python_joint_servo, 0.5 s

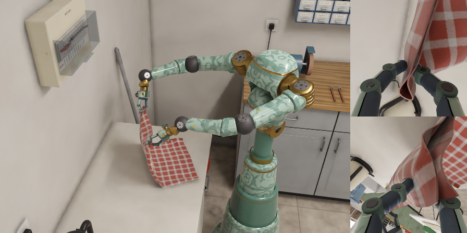R joints 55 64 -51 61 -73 67 -21, 468 -386 1147, 43 45 -78, -88 2 -47, 0, tips 0 0 96, 0 9 99. L joints 73 -7 -83 46 43 -35 36, 566 -152 1147, 67 -44 -60, -51 31 -80, 0, tips 0 5 99, 0 -6 99. Torso joints 599. Camera 1179 923 2169, -46 -67 -58, -82 57 -1
right.servo_j([0.958, 1.115, -0.882, 1.070, -1.282, 1.168, -0.361])
right.gripper.move(0.000)
right.move_thumb(0.000, 0.000, 0.096)
right.move_index(0.000, 0.009, 0.099)
left.servo_j([1.268, -0.123, -1.448, 0.797, 0.757, -0.612, 0.622])
left.gripper.move(0.000)
left.move_thumb(0.000, 0.005, 0.099)
left.move_index(0.000, -0.006, 0.099)
torso.move(0.599)

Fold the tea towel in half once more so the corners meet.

right.servo_j([0.716, 1.189, -0.944, 1.214, -1.159, 0.916, -0.415])
right.move_thumb(0.000, 0.019, 0.084)
right.move_index(0.000, -0.025, 0.076)
left.servo_j([1.175, -0.106, -1.525, 0.818, 0.861, -0.683, 0.601])
left.move_thumb(0.000, -0.020, 0.082)
left.move_index(0.000, 0.025, 0.076)
